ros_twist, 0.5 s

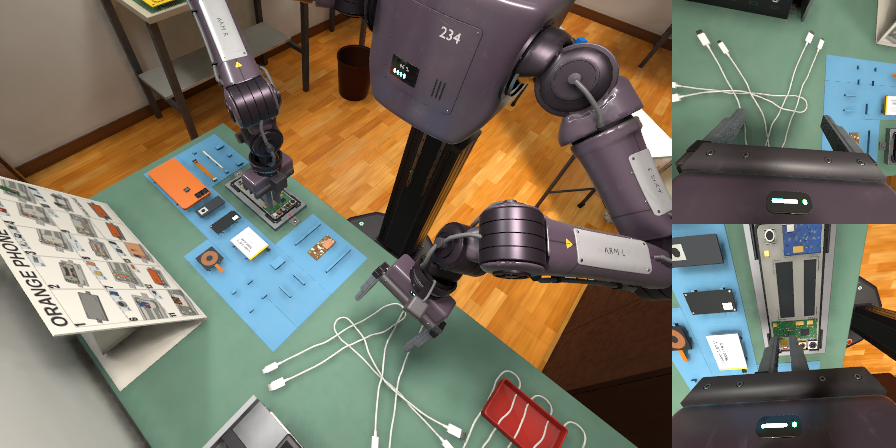R 389 -166 52, 0 0 -100, -100 -2 0, 15. L 450 223 126, 40 -15 -91, -3 -99 15, 110. Base. Camera 676 269 719, -43 -35 -83, -69 72 6

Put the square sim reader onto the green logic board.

right_twist: {linear: {x: -0.001, y: -0.008, z: -0.019}, angular: {x: 0.00, y: -0.01, z: -0.02}}
right_gripper: {position: 0.008}
left_twist: {linear: {x: 0.001, y: 0.001, z: -0.001}, angular: {x: 0.00, y: 0.00, z: 0.00}}
left_gripper: {position: 0.110}
cmd_vel: {linear: {x: 0.000, y: 0.000}, angular: {z: 0.000}}
